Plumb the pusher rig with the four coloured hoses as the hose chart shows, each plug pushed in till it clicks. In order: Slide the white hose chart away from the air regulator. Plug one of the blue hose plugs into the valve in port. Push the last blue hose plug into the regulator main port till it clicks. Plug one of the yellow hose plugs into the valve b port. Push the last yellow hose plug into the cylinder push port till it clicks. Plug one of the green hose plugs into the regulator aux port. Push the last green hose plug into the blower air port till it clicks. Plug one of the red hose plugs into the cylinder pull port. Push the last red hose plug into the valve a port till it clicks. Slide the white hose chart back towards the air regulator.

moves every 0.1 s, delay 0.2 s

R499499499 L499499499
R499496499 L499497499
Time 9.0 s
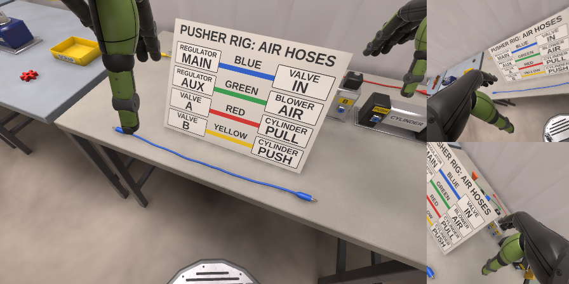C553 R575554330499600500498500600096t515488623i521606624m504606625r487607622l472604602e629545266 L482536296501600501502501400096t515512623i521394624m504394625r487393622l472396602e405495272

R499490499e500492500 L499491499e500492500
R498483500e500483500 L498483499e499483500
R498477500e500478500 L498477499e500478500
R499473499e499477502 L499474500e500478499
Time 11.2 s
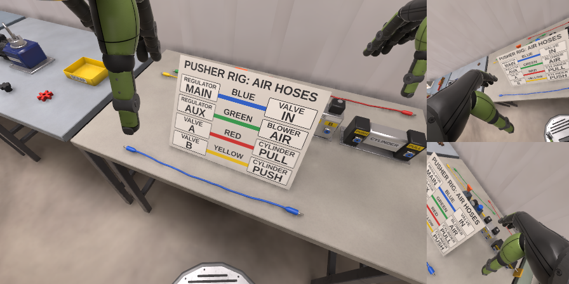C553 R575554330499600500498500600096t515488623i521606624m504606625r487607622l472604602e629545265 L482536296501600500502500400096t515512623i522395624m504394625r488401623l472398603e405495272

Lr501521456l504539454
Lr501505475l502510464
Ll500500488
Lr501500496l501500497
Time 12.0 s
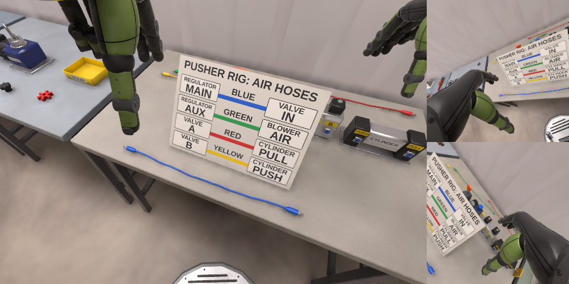C553 R575554330499600500498500600096t515488623i521606624m504606625r487604622l472604603e629545265 L482536296501600500502500400096t515512623i524395624m506394625r490460566l479462561e405495272

Ri502500500m502500500r503449451l507439465 Ll500499499
Rr502475452l504461454
Rr501495473l502490464
Rl500500488
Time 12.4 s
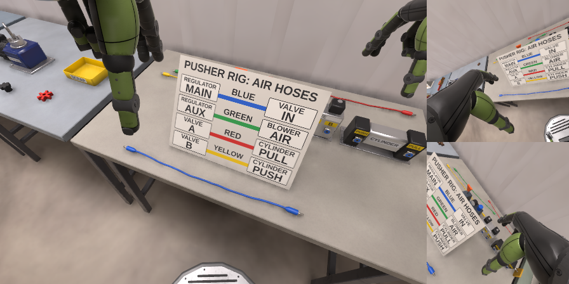C553 R575554330499600500498500600096t515488623i524605624m506606625r490540576l479538575e629545265 L482536296501600500502500400096t515512623i524395624m506394625r490460566l479461560e405495272

Rl501500497
Rl501500498 L499499499
L500498501501501499500
L502497503502502498500
L505497506503502496500e499500499
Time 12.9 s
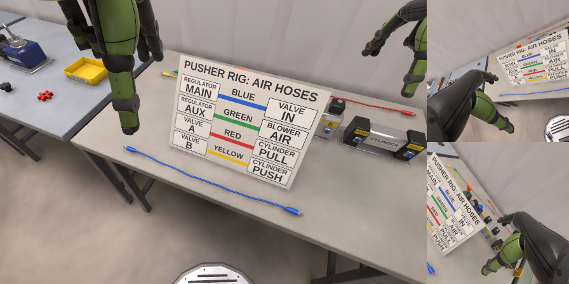C553 R575554330499600500498500600096t515488623i524605624m506606625r490540566l479538561e629545265 L482536296501600501502501400096t515512623i524395624m506394625r490460566l479461560e405496272

Rl500501499 L507496509504503495500e498499497
L509494511505505494500e497500497
L511492514507506493500e497501498
L512490516508507493500e497501498
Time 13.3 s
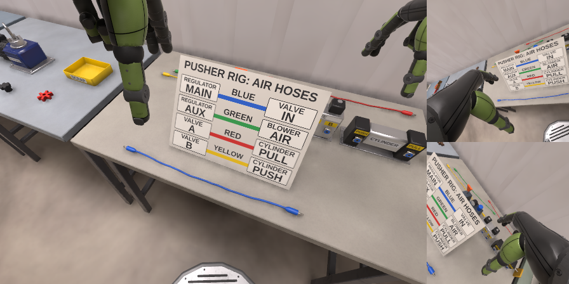C553 R575554330499600500498500600096t515488623i524605624m506606625r490540566l479539560e629545265 L485534300507600505497505400096t515512623i524395624m506394625r490460566l479461560e404496271

L513488518509508492500e496501497
L514486520511509492500e495502497
L515484521513510492500e495502496
L515481521514512492500e494502496
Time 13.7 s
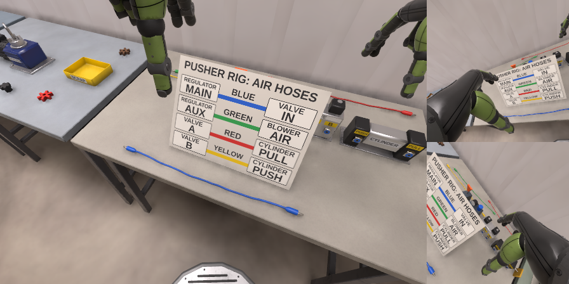C553 R575554330499600500498500600096t515488623i524605624m506606625r490540566l479539560e629545265 L492530309519597516487519403096t515512623i524395624m506394625r490460566l479461560e403496270

L514478520516513492500e493503496
L512477519518514493500e493503495
L511477517519515494500e492503495
L510476514520517496500e492503495
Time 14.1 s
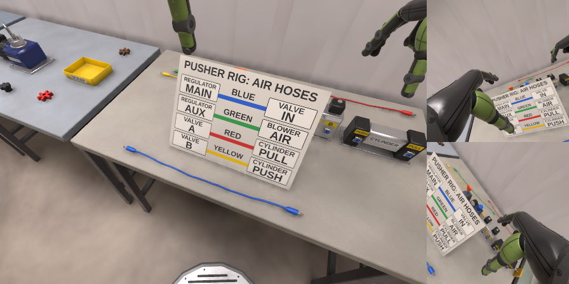C553 R575554330499600500498500600096t515488623i524605624m506606625r490540566l479539560e629545265 L500520320535587534471545415096t515512623i524395624m506394625r490460566l479461560e400497269

L508477511521518498500e492503495
L506478508523518499500e492504495
L505481503523519501500e492504495
L502486498523520503500e492505495
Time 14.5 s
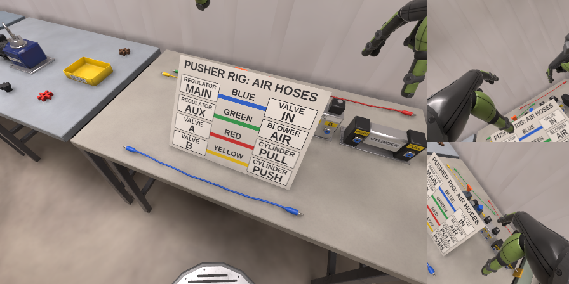C553 R575554330499600500498500600096t515488623i524605624m506606625r490540566l479539560e629545265 L505511326547575547456566439096t515512623i524395624m506394625r490460566l479461560e397498266

L500490495524520505500e491506496
L501493491528522508500e493506499
L502496487533524512500
L500503484536524516500
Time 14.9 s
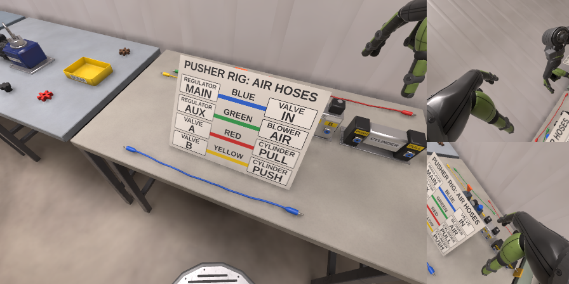C553 R575554330499600500498500600096t515488623i524605624m506606625r490540566l479539560e629545265 L507505326558559556438577483096t515512623i524395624m506394625r490460566l479461560e394500264

L497512484537524518500
L493521485536524520500
L488529488535524522500e496509507
L482536491532523523500e495511508
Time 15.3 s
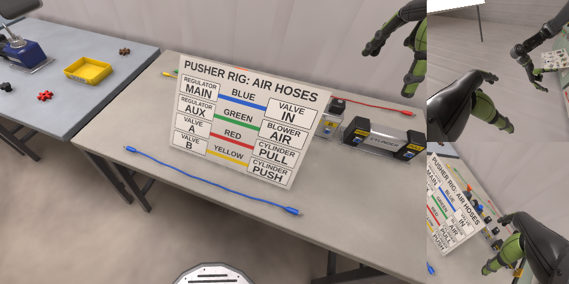C553 R575554330499600500498500600096t515488623i524605624m506606625r490540566l479539560e629545265 L506509319568541561427545551096t515512623i524395624m506394625r490460566l479461560e392503266

L476541495529523525500e496509506
L471544498526522526500e498506504
L465545502523521527500e498506504
L461544505520519528500e498506504
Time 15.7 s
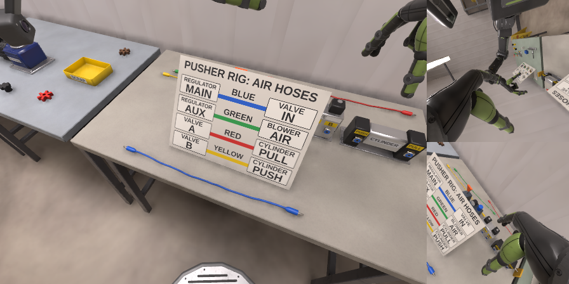C553 R575554330499600500498500600096t515488623i524605624m506606625r490540566l479539560e629545265 L497527317573541555445488583096t515512623i524395624m506394625r490460566l479461560e390507268

L456542507517518528500e498506504
L453539508514517527500e498505503
L451534510511515527500e499504503
L451529510509513527500e499504504
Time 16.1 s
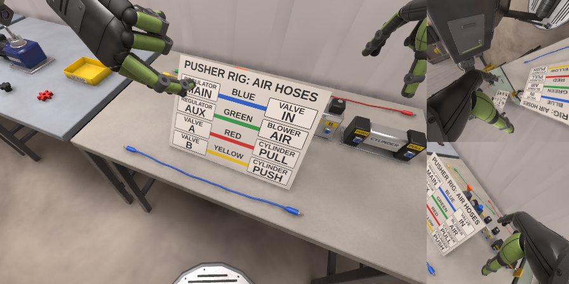C553 R575554330499600500498500600096t515488623i524605624m506606625r490540566l479539560e629544265 L480544320569554549477452585096t515512623i524395624m506394625r490460566l479461560e388511269

L452524509507512525500e499504503
L454519508505510523500e500503503
L457516507503508522500e500503503
L460511505501507520500e500503503
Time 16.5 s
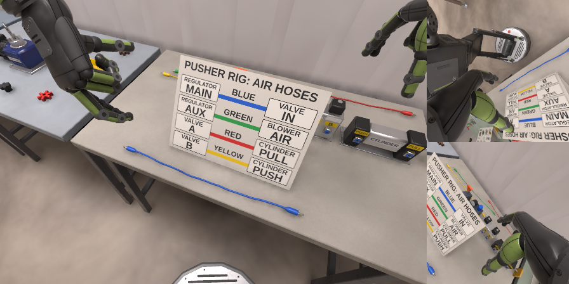C553 R575554330499600500498500600096t515488623i524605624m506606625r490540566l479539560e629545265 L458558324554571544515440579096t515512623i524395624m506394625r490460566l479461560e387513270

L464508504500505517500e500502502
L470505503500504515500e500502502
L475503502500503512500
L480502501500502509500
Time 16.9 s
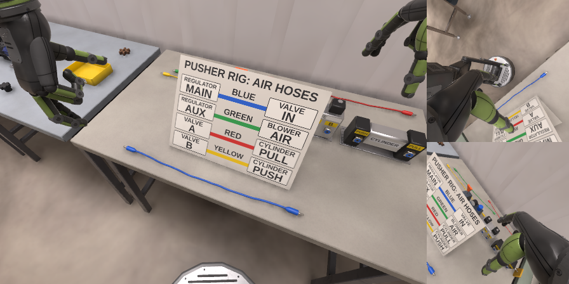C553 R576554330499600500498500600096t515488623i524605624m506606625r490540566l479539560e629545265 L439564327535585540541448575096t515512623i524395624m506394625r490460566l479461560e386515271

L486500500500501507500
L492499499500501505500
L496499499
hold
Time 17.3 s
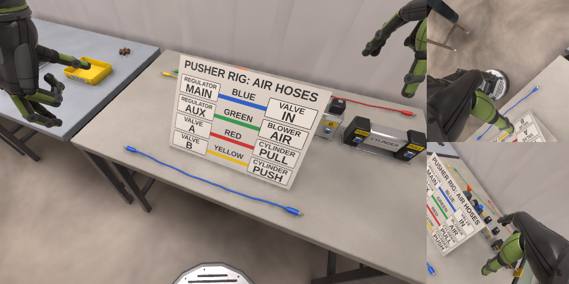C553 R576554330499600500498500600096t515488623i524605624m506606625r490540566l479539560e629545265 L432564328526588539548453574096t515512623i524395624m506394625r490460566l479461560e386515271

hold
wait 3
L500498498
hold
L500499498
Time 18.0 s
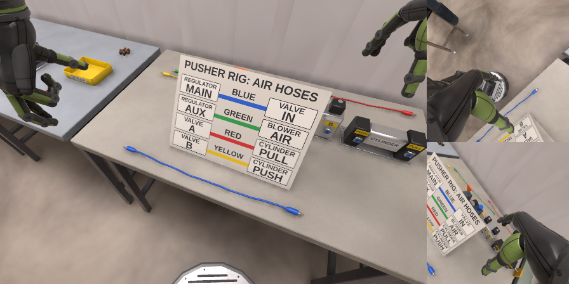C553 R575554330499600500498500600096t515488623i524605624m506606625r490540566l479539560e629545265 L432564327526588539549453574096t515512623i524395624m506394625r490460566l479461560e386515270

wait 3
R499499499500501501500
R497500499499502502500
R495501499497504504500
R493502499496507506500e498497504
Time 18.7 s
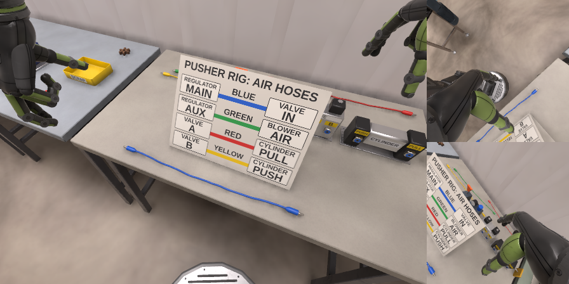C553 R575554330498600500499500600096t515488623i524605624m506606625r490540566l479539560e629545265 L432564327526588539549453574096t515512623i524395624m506394625r490460566l479461560e386515270

R490503499495510508500e498495504
R488503499494512509500e497493505
R488504499493515510500e496492506
R487504499491518512500e496493507
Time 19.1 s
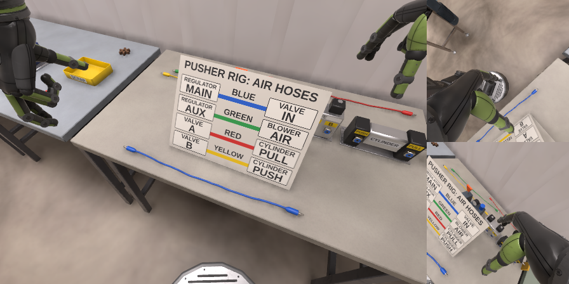C553 R571556330487599493511508599096t515488623i524605624m506606625r490540566l479539560e628543267 L432564327526588539549453574096t515512623i524395624m506394625r490460566l479461560e386515270

R486504500490520512500e495491508
R487505500490522511500e495492508
R487505500489525511500e495492508
R488505500488527511500e494488507
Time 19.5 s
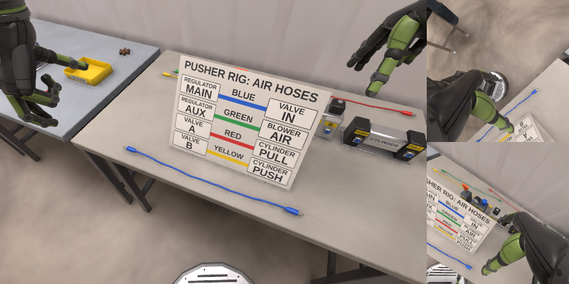C553 R565558330468594486535525590096t515488623i524605624m506606625r490540566l479539560e626539270 L432564327526588539549453574096t515512623i524395624m506394625r490460566l479461560e386515270

R489505500488529509500e493487508
R492505500489531508500e493488507
R494505500489533506500e493486506
R496505501489534505500e492485506
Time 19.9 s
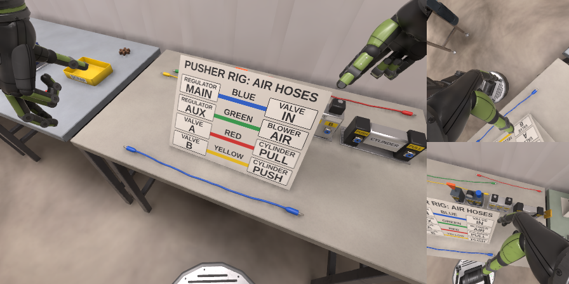C553 R559560330448585488563547562096t515488623i524605624m506606625r490540566l479539560e623534273 L432564327526588539549453574096t515512623i524395624m506394625r490460566l479461560e386515270

R498504501489535503500e492484505
R501504500490535502500e492485504
R504503499491534500500e493486503
R505503498492533499500e493485502
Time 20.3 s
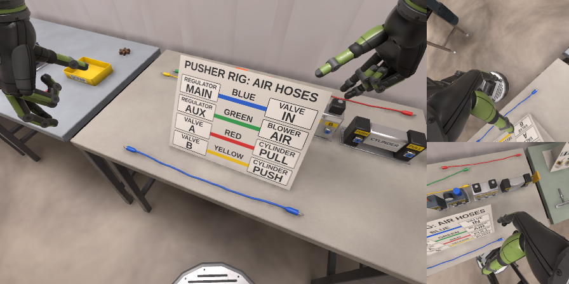C553 R558562332441580504580558515096t515488623i524605624m506606625r490540566l479539560e620527275 L432564327526588539549453574096t515512623i524395624m506394625r490460566l479461560e386515270

R507502498493532498500e493485501
R508501498494531497500e493487501
R508500497495528497500e494488500
R507500497496525497500e494489500
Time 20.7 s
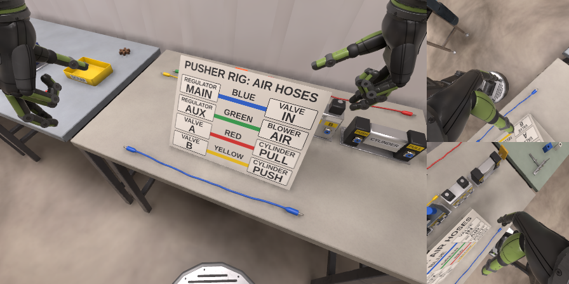C553 R561564332449583523577556468096t515488623i524605624m506606625r490540566l479539560e617521276 L432564327526588539549453574096t515512623i524395624m506394625r490460566l479461560e386515270

R507499497497522497500e495491500
R507499496497519497500e495492500
R506498496498515497500e496493500
R504499497499511498500e497495500
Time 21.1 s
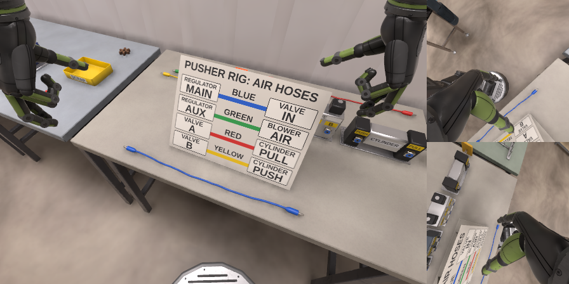C553 R565565332465587535559549436096t515488623i524605624m506606625r490540566l479539560e615517275 L432564327526588539549453574096t515512623i524395624m506394625r490460566l479461560e386515270

R503499498499507499500
R501499498500503499500
R500499499
R500499499500500500500
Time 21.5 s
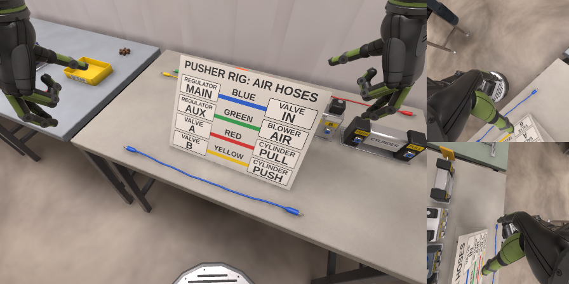C553 R567565331472588538553547429096t515488623i524605624m506606625r490540566l479539560e614515275 L432564327526588539549453574096t515512623i524395624m506394625r490460566l479461560e386515270

hold
hold
hold
hold
R500498498
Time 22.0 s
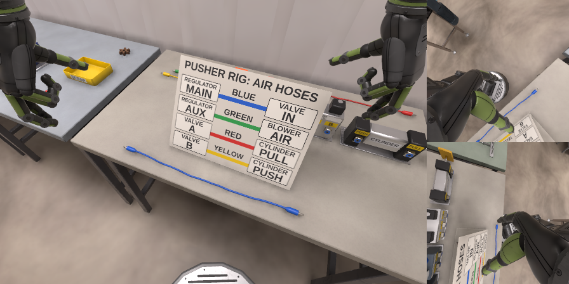C553 R567565331472588538553547429096t515488623i524605624m506606625r490540566l479539560e614516275 L432564327526588539549453574096t515512623i524395624m506394625r490460566l479461560e386515270

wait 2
R500499498
hold
B501501499
B505505492
B513514478
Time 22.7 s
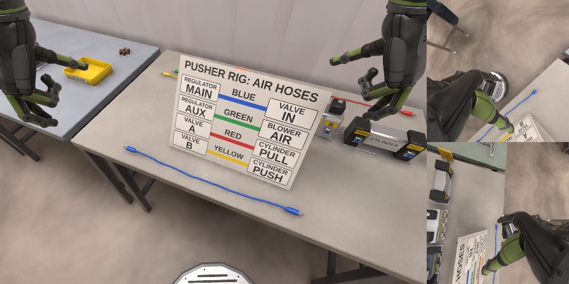C553 R567564331472588538553547429096t515488623i524605624m506606625r490540566l479539560e614516275 L432564327526588539549453574096t515512623i524395624m506394625r490460566l479461560e386515271

B523523463
B531531451
B538538441
B543542434
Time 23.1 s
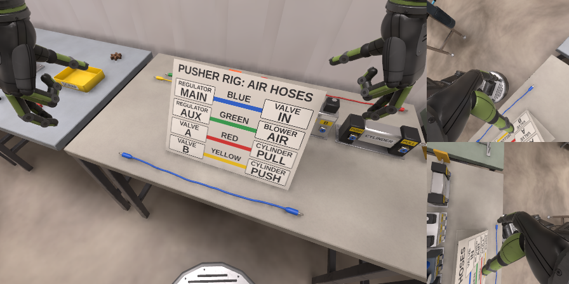C553 R566564331472588538552547429096t515488623i524605624m506606625r490540566l479539560e611515276 L431564328526588540549453573096t515512623i524395624m506394625r490460566l479461560e383515276

B544542432
R503500500 B543541432
B539537438
B534532447
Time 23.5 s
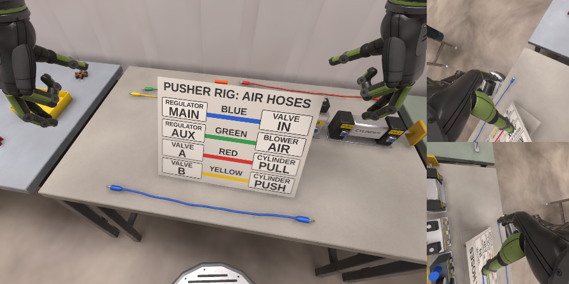C553 R567564331472588538553547429096t515488623i524605624m506606625r490540566l479539560e614516274 L432565327526588539549453574096t515512623i524395624m506394625r490460566l479461560e386515275

B526525459
B517517473
B507508488
hold
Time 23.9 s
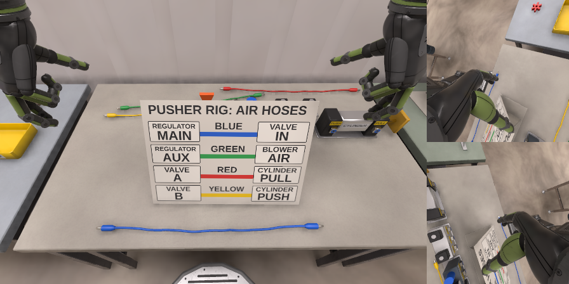C553 R568564330472588537553547429096t515488623i524605624m506606625r490540566l479539560e616516273 L432565326526588539549453574096t515512623i524395624m506394625r490460566l479461560e387514269

hold
hold
hold
hold
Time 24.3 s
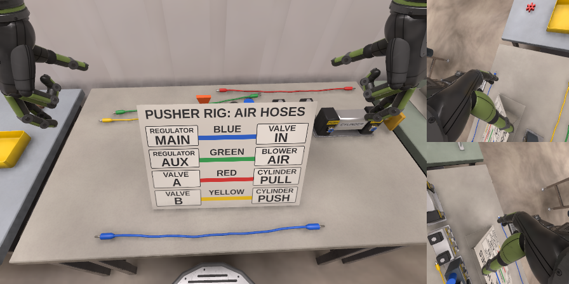C553 R567564331472588538552547429096t515488623i524605624m506606625r490540566l479539560e614516275 L432564327526588540549453573096t515512623i524395624m506394625r490460566l479461560e385515271

hold
hold
hold
hold
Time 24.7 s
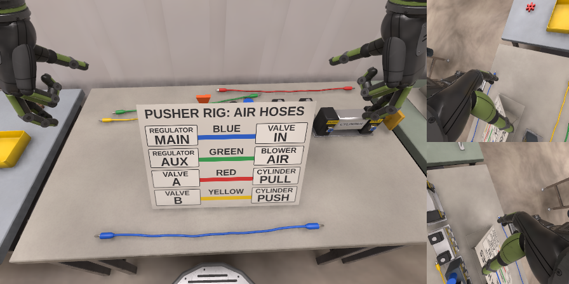C553 R567565331472588537553547429096t515488623i524605624m506606625r490540566l479539560e614515274 L432565327526588539549453574096t515512623i524395624m506394625r490460566l479461560e386515270

R501501498501498501500t500504501i500494501m500495500 L501501498501502499500t500496501i500506501m500505500
R501504499501496503500t500512501i500485501m500488500 L501504499502504497500t500488501i500515501m500512500
R503507498502493505500t500511501i500486501m500488500 L502507499502508495500t500489501i500514501m500512500
R504510497504489507500t500513500i500489500m500488500 L504510498503511494500t500487500i500511500m500512500
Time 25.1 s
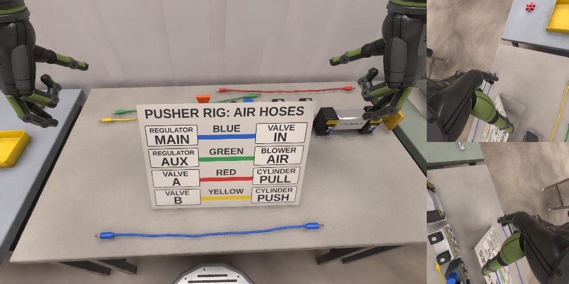C553 R567565331470588538553548430096t515490624i524601625m506604625r490540566l479539560e615517274 L432565327528588540550452572096t515510624i524399625m506397625r490460566l479461560e385516270

R506514497504485509500t500512500i500489500m500488500 L505514497504514491500t500488500i500511500m500512500
R507518496504483511500t500513500i500489500m500488500 L507517497505518488500t500487500i500511500m500512500
R507521496503480514500t500513500i500489500m500488500 L507520497505521486500t500487500i500511500m500512500
R508522497503478516500t500511500i500488500m500488500 L508523497503522485500t500489500i500512500m500512500
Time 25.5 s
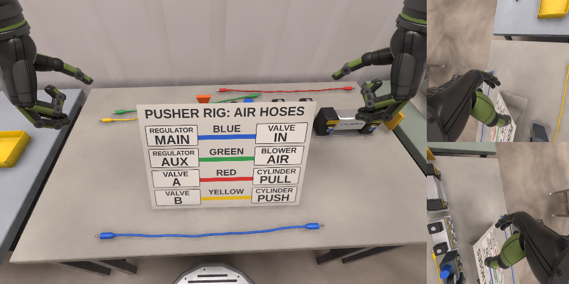C553 R569570330453581534559558444064t515506624i524584626m506587625r490540566l479539560e623526269 L434570327545581537556442559064t515494624i524416626m506413625r490460566l479461560e380523267

R508523497501478516500t500510500i500489500m500488500 L508524498502522484500t500490500i500511500m500512500
R508524497500479516500t500509500i500494500m500495500 L509525498501522484500t500491500i500506500m500505500
R507526498499480516500t500502500i500497500m500495500 L508526499499520485500t500498500i500503500m500505500e497514502
R505528498498482514500t500503500 L508528499498518486500t500497500
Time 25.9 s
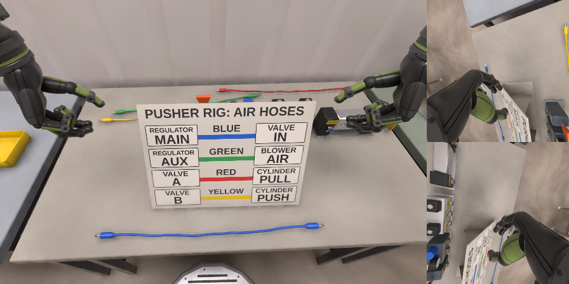C553 R571580328427566517558573465036t515520624i524570626m506572625r490540566l479539560e629537263 L439580326572566520557426537036t515480624i524430626m506428625r490460566l479461560e375534264

R504532498497485511500t500502499i500497499m500497499 L508532499498516488500t500498499i500503499m500503499
R502536498497488509500t501513497i499493498m500494498r500500498l500500498e497505510 L507537498498513491500t501487497i499507498m500506498r500500497l500500498
R500541499498491506500t500504499i500498499m500498499r500500499l500500499 L506542498498509494500t500496499i500502499m500502499r500500499l500501500
R499544499499494504500t501509498i499496499m500495499r500500498l500500498 L505546498498506496500t501491498i499503499m500504499r500500498l500500498
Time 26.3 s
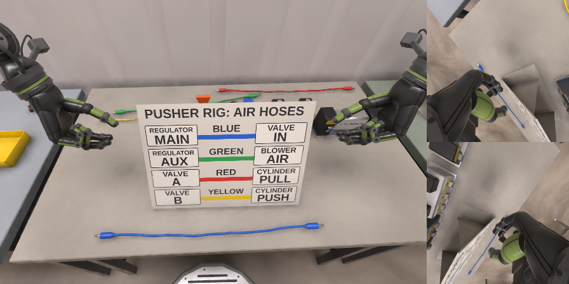C553 R573594327414550494550583476029t515524624i524568625m506569625r490540566l479539560e629542264 L444594325586550497549417526029t515476624i524432625m506431625r490460566l479461560e375540268

R497548498499497502500t499494502i500504501m500503501r500500501l500500501 L504549498t499506502i500496501m500497501r500500502l500500501
R494550499i500504501 L505550499i500496501e507515515
R489548499 L510547498501500500500e510513518
R485543498r500500501 L515543498e510513517
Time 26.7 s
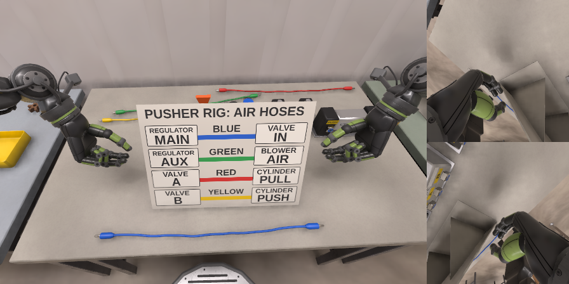C553 R572615326412545486547585478022t516529623i523566625m506566624r490540565l478539559e627547270 L446615324588545489547415524022t516471623i523434625m506433624r490460565l479461559e378547274

R481536497 L518537498e512514519
R479528497 L520529498
R479520498 L521520497
R480514497 L520513497
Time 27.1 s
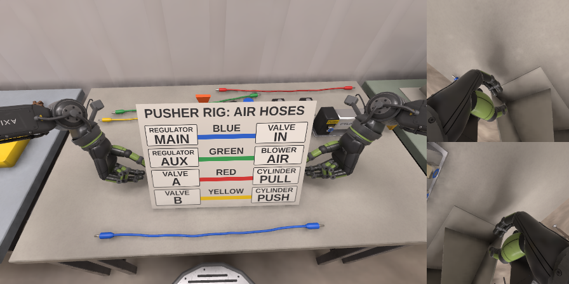C553 R565633325412545486547585478029t515525625i523569625m506569625r490540566l478539559e623551277 L453633324588545489547415523029t515475625i523431625m506431625r490460566l479461559e383552282

R484506497 L515506498
R489502498 L511503498
R494500499
hold
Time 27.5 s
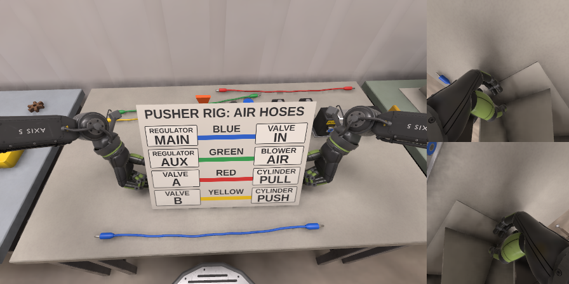C553 R557638325412546486548585478029t515525625i523569625m506569625r490540566l478539559e621553281 L461638323588545489547415523029t515475625i523431625m506431625r490460566l479461559e386555286

L500499499
R500499499
hold
R500499497 L499499497
R500499494 L499499494
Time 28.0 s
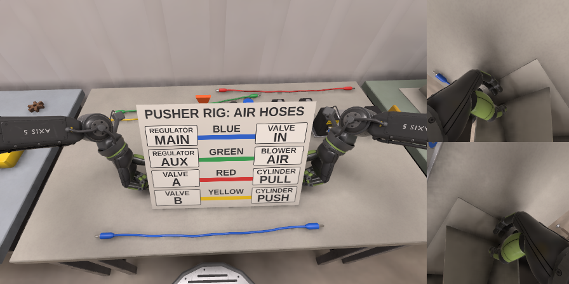C553 R556639325412546486548585478029t515525625i523569625m506569625r490540566l478539559e621553281 L462639323588546489547415523029t515475625i523431625m506431625r490460566l479461559e387555287

R500499490 L500499490
R500499487e506505490 L500499486
R500499484e507504489 L500499483
R501499482 L500499482500499500500
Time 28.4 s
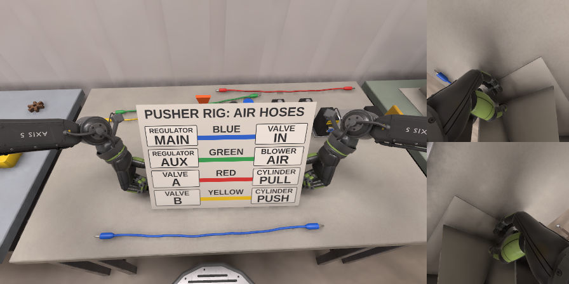C553 R556639320412546486548585478029t515525625i523569625m506569625r490540566l478539559e623554278 L462639318588546489547415523029t515475625i523431625m506431625r490460566l479461559e385554285

R501499483 L501499481
R500499483500499500500 L501499481
R500499484 L500499483e493505490
R500499485 L500498485
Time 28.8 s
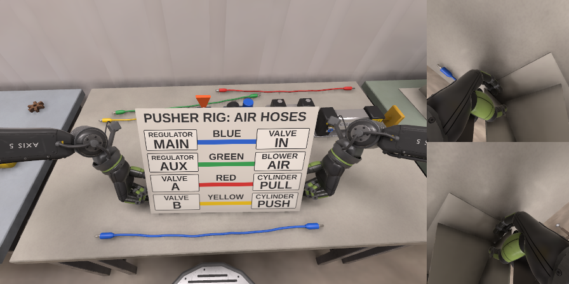C553 R556639314412545486548585478029t515525625i523569625m506569625r490540566l478539559e625554273 L462639312588546490547415524029t515475625i523431625m506431625r490460566l479461559e382554281

R500499489 L500499488
R500499493 L500499493
L500499496
hold
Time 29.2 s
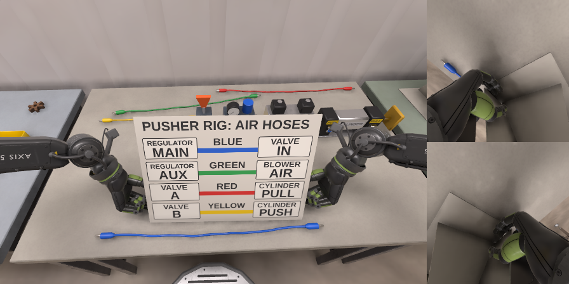C553 R556639310412545486548585478029t515525625i523569625m506569625r490540566l478539559e627554270 L462639307588546490547415524029t515475625i523431625m506431625r490460566l479461559e380555278

hold
hold
R502498502 L498499502
R504497505 L495498506
R510495508 L488495507
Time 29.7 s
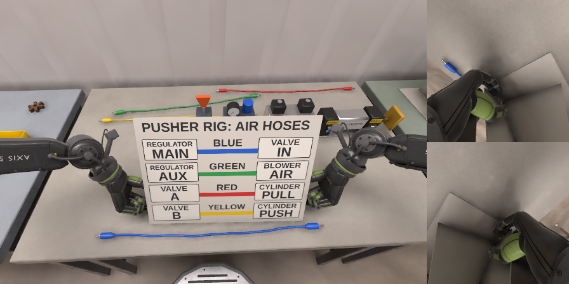C553 R557639310412545486548585478029t515525625i523569625m506569625r490540566l478539559e627554270 L462639308588546490547415524029t515475625i523431625m506431625r490460566l479461559e380555278

R517491509 L482491508
R522484509 L478484508
R523476507 L476476506
R521467504 L477468504
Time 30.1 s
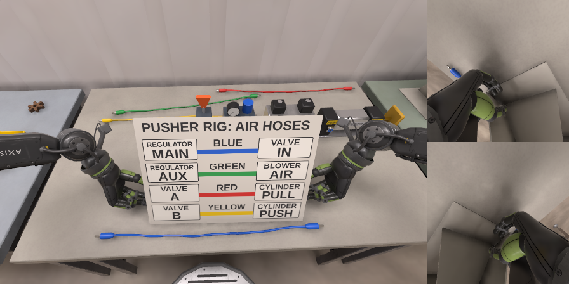C553 R564635314412546486548585478029t515525625i523569625m506569625r490540566l478539559e628553268 L455635311588546490547415524029t515475625i523431625m506431625r490460566l479461559e377554274

R519460502 L480460502
R513453500 L487453500
R508449499 L492449500
R504447500500500499500 L495447501500499500500e497485489
